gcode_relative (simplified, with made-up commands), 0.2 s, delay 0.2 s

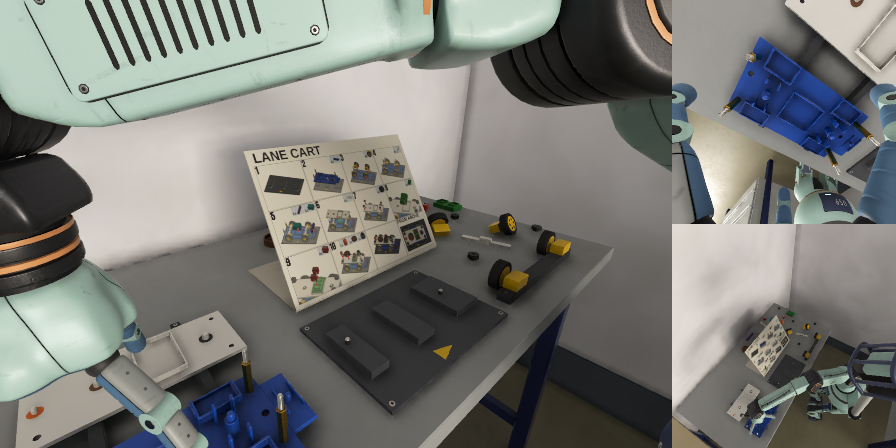R 530 358 111, -1 -1 -100, -32 -95 1, 142, tips 0 -100 135, 86 50 135, -86 50 135. Base. Camera 282 426 360, 44 -82 -37, -88 -47 0

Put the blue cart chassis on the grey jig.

G91 G1 X0.0 Y0.4 Z-0.3
